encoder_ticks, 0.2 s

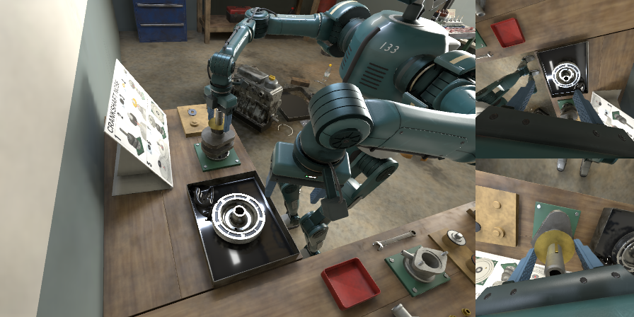R joints 87 23 -96 76 89 -82 29, 535 -106 162, 0 0 -100, -41 91 0, 73. L joints 109 48 -102 64 -67 99 82, 534 347 334, -8 -19 -98, 91 -42 0, 76. Torso joints 453. Base. Camera 762 573 699, -31 -65 -70, -94 33 11
3037,2314,957,2918,3061,1112,2378,73,3289,2594,882,2778,1281,3173,2981,76,453,0,0,2048

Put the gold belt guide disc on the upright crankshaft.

3035,2313,956,2915,3060,1114,2376,63,3288,2592,882,2775,1281,3173,2980,76,452,0,0,2048
